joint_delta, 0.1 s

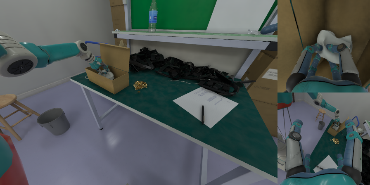R joints 45 24 -11 93 102 -90 64, 445 -68 373, -22 91 -35, 93 9 -35, 126, tips 0 -73 123, 72 0 123, 0 72 123, -72 0 123. L joints 26 47 0 51 62 -55 13, 562 605 79, 59 -6 -81, -63 -65 -42, 14, tips 0 16 122, 10 0 122, 0 -11 124, -10 0 124. Torso joints 505. Camera 150 47 354, 68 44 -59, 54 -84 0

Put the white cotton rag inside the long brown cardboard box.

L502501500499499498503486t500471479i460500462m500542459r541500460
